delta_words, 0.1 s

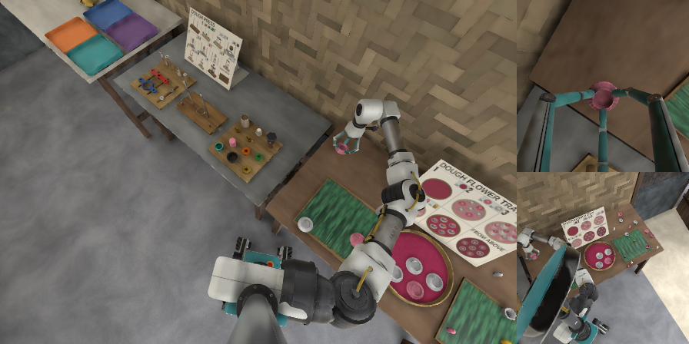R 419 1009 564, 0 100 0, -55 0 -84, 38, tips 0 -25 199, 23 13 199, -21 12 199. Base. Camera 1077, 0 92 39, 100 0 0

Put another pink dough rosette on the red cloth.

R right 18 up 17 near 36 tipaway 0 close 15t500510497i487492496m514492496 B500500500
